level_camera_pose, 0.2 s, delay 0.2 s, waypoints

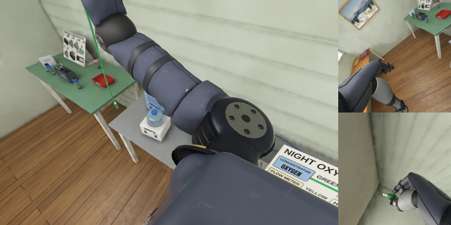R -260 -266 476, -85 -38 36, 39 -1 92, 0, tips 15 37 125, 16 59 125, 6 44 67, -10 42 60, -22 41 54. L -438 261 -60, 0 100 0, 85 0 -53, 96, tips 15 12 123, 21 -106 124, 4 -106 125, -13 -107 122, -28 -104 102. Base. Head -58 50. Camera 850, 0 77 64, 100 0 0
R435433369415462536539499592000t500500500i500500500m500500500r500500500l500500500 L390565235500600500585500447096t500500500i500500500m500500500r500500500l500500500 B500500500 E500500

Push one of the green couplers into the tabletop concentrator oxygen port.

R435443381414462534537500593000t502505498i500496499 L391565235 E501500
